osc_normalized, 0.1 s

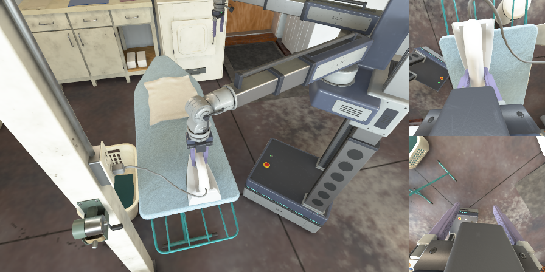R 793 -169 1020, 0 0 -100, 0 -100 0, 80. L 337 756 1019, 0 0 -100, 73 68 0, 29. Camera 66 1171 1691, 35 -58 -74, -85 -53 1

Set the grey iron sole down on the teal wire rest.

[0.000, 0.000, 0.000, 0.000, 0.000, 0.000, -1.00, -0.021, 0.054, 0.000, 0.004, -0.005, -0.114, 0.99]
